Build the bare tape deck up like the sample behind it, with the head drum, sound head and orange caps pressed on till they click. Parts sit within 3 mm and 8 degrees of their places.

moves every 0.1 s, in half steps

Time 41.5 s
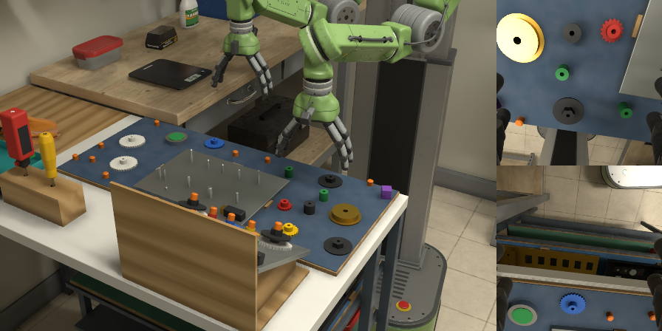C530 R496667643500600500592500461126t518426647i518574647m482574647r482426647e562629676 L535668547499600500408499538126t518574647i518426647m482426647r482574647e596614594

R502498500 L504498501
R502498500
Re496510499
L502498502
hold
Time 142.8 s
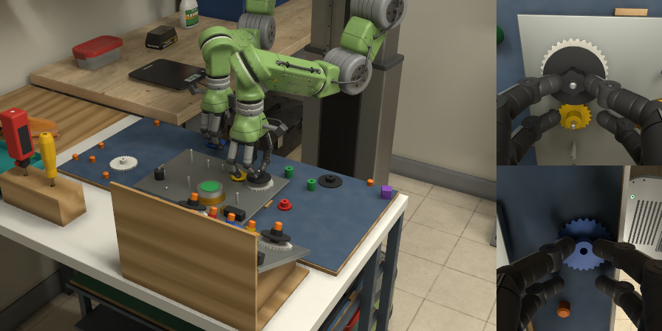C530 R482691609500600499553501585013t521490648i518519647m482522646r482478647e507643681 L501685560500600499447499415016t519510645i518478646m482475646r482525646e560643606

L502502502
L502502502
hold
hold
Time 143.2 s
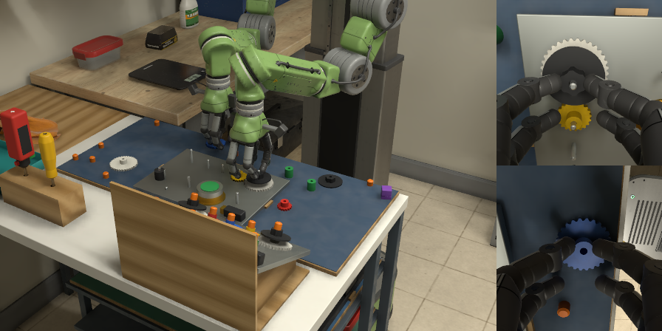C530 R482691609500600499553501585013t521490648i518519647m482522646r482478647e507643681 L501686560500600499447499415016t519510645i518478646m482475646r482525646e560643606

Lt500502501i500505499
Lt500499500i500500501
Lt500501500i500499500m500499500r500501500
Li500498500m500498500r500502500
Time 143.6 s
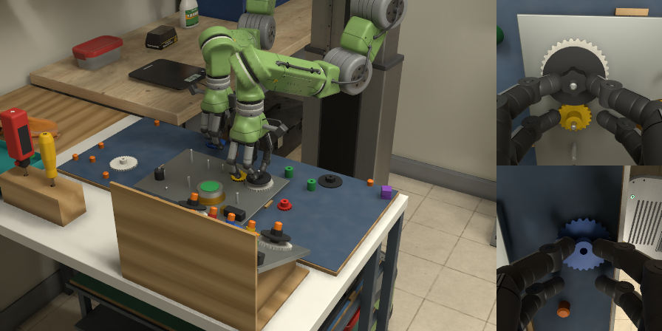C530 R482691609500600499553501585013t521490648i518519647m482522646r482478647e507643681 L501686560500600499447499415018t519512646i518477646m482475646r482525646e560643606

Lt500502499i500497500m500497500r500503500
Li500497500m500497500r500503500
Lt500502500i500497500m500499500r500501500
Lt500502500i500496500m500502500r500498500
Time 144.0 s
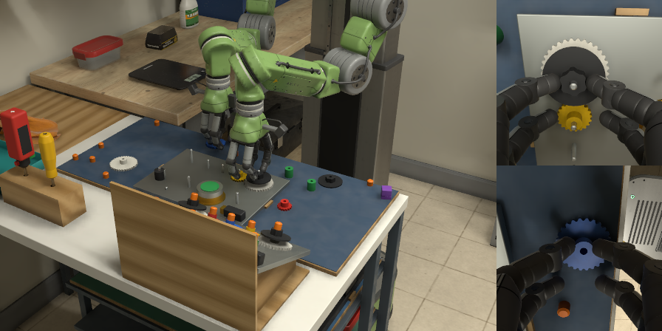C530 R482691609500600499553501585013t521490648i518519647m482522646r482478647e507643681 L501686560500600499447499415021t519513645i518476646m482472646r482528647e560644606

Lm500503500r500497500
Lm500504500r500496500
L502492500m500504500r500496500
L504480499i500498501
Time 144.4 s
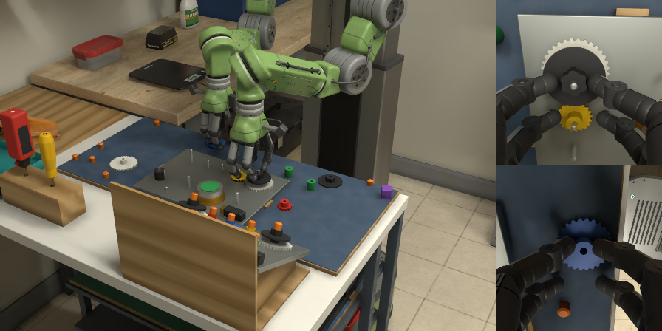C530 R482691609500600499553501585013t521490648i518519647m482522646r482478647e507643681 L501685560500600499447499415026t519515645i518473646m482476646r482524646e560643606

L512470488t500505501i500501501r500499500
L527470470t500507501i500503500
L540480456t499507501i500504500
L547492449i500504500
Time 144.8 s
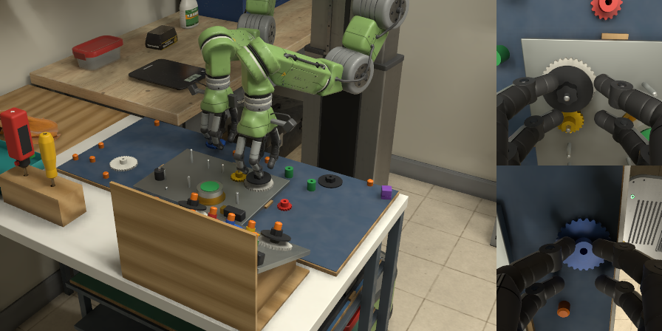C530 R482691609500600499553501585013t521490648i518519647m482522646r482478647e507643681 L506680554499600499447499415031t519521646i518474646m482478646r482523646e561642603

R502496502 L549500447m500499500
R502484502 L551508450
R503464496t497498499 L549516451
R506444491t495497498 L546526455
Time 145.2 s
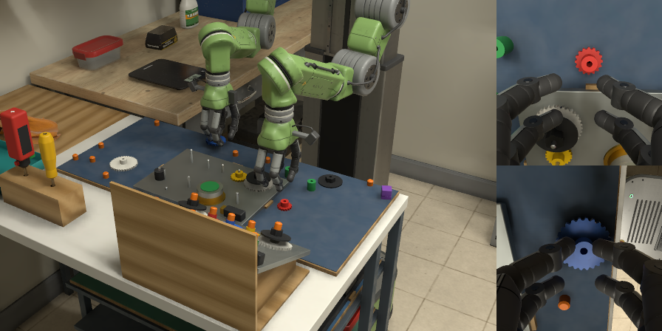C530 R483687609500600499553501585014t520489648i518519647m482522646r482478647e506642681 L517682542499600500447499415030t518522646i518477646m482477646r482523646e564642600

R507446471t495496497 L537528461
R509466445t497499496 L527522472
R510484425t499502498i500496500 L515512484
R512494417t502506500 L505504495
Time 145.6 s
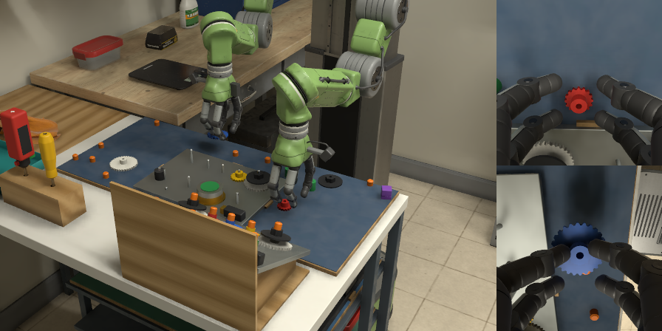C530 R484679600500600499553501585014t515485644i518516646m482522646r482478647e504638669 L523687536499600500447499415029t518522646i518477646m482477646r482523646e566642597

R514498417 L502500500
R513498419
R513498423
R512502427t503501501
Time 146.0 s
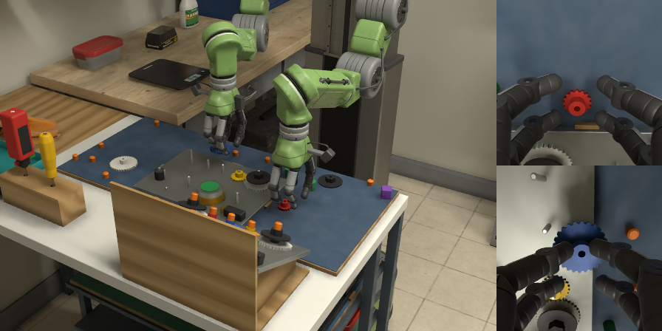C530 R487679579500600500553500585012t517488646i518516648m482522646r482478647e502635653 L523687535499600499447499415029t518522646i518477646m482477646r482523646e566642598

R510506439t504502502
R507510457t504503502
R504508476t502504500i500496499
R501504494t499505498
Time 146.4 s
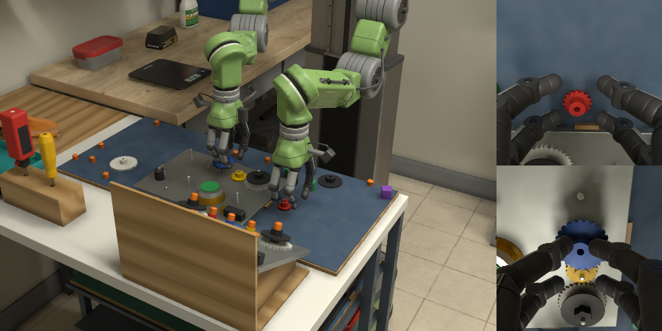C530 R489681569500600500553500585012t522488649i518516648m482522646r482478647e501632644 L523687535499600499447499415029t518522646i518477646m482477646r482523646e566642598

Rt496505496i500495500
hold
hold
hold
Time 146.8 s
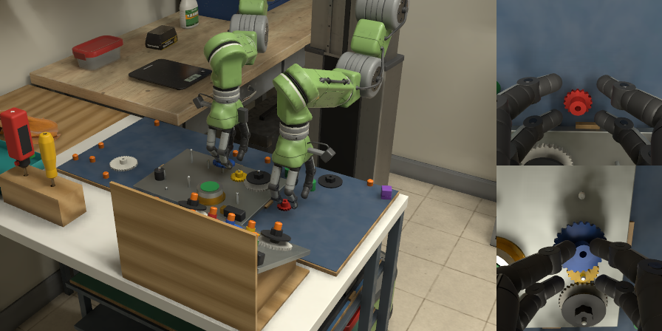C530 R489681569500600499553500585011t518490646i518517649m482522646r482478647e501632644 L523687535499600499447499415029t518522646i518477646m482477646r482523646e566642598

R500498502500496500500
R499498504500494500500
R497498508500492500500
R495498507500490500500
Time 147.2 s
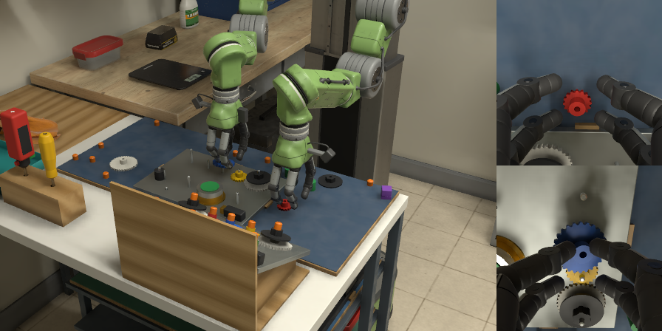C530 R489681569500600499550500587011t518490646i518517649m482522646r482478647e501632645 L523687535499600499447499415029t518522646i518477646m482477646r482523646e566642598

R497500506500492500500
R499500506500494500500
R499500504500496500500
hold
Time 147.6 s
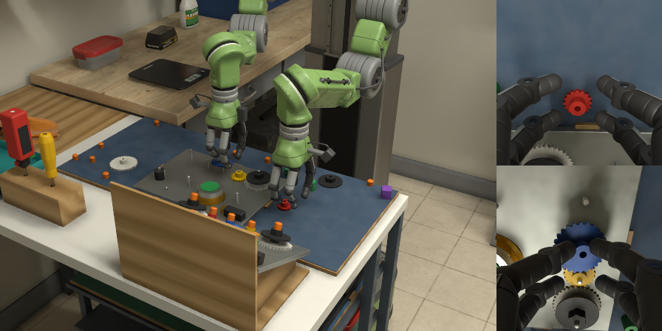C530 R488681570500600500545500589011t518490646i518517649m482522646r482478647e501632645 L523687535499600499447499415029t518522646i518477646m482477646r482523646e566642598

hold
hold
R501498504
R501498506
R501500508
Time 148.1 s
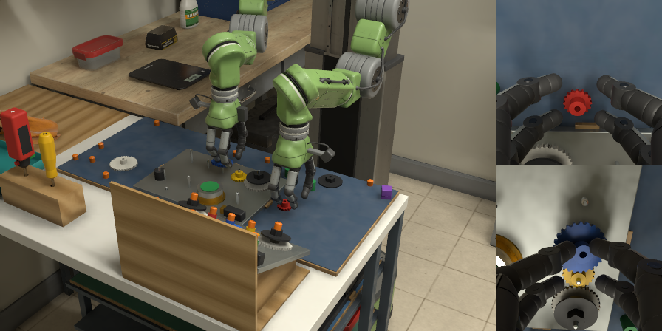C530 R488681570500600500545500589011t518490646i518517649m482522646r482478647e501632645 L523687535499600499447499415029t518522646i518477646m482477646r482523646e566642598

hold
R499502504
R500502502
R502504502
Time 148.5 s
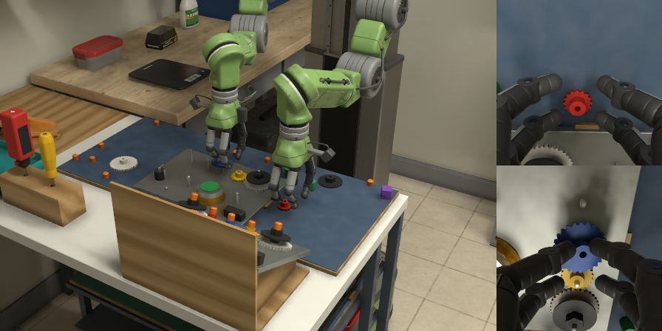C530 R488682571500600500545500589011t518490646i518517649m482522646r482478647e501633646 L523687535499600499447499415029t518522646i518477646m482477646r482523646e566642598

R502504502
R500504502
R498504502
R498506502
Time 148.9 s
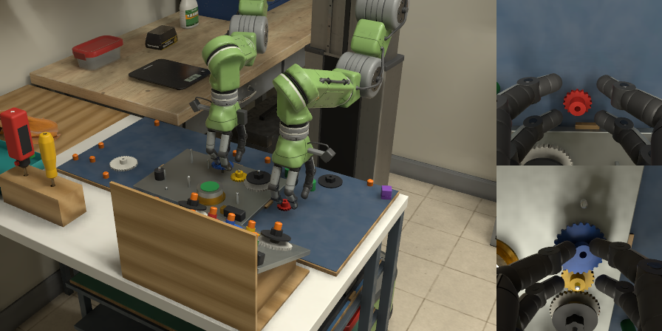C530 R488684570500600500545500589011t518490646i518517649m482522646r482478647e501633646 L523687535499600499447499415029t518522646i518477646m482477646r482523646e566642598

R500506500
R500506500
R500508500
R500508502
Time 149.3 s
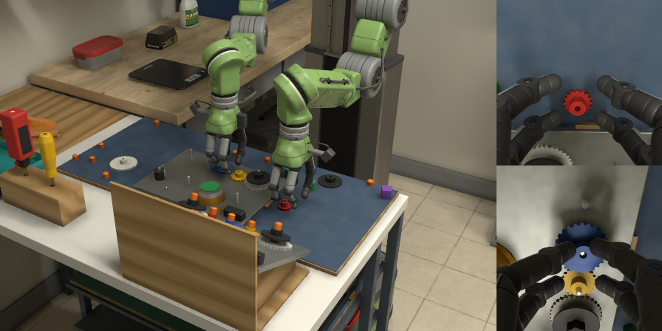C530 R488686570500600500545500589011t518490646i518517649m482522646r482478647e501633645 L523687535499600499447499415029t518522646i518477646m482477646r482523646e566642598

R500506502
R500506502
R502506502
R502506502
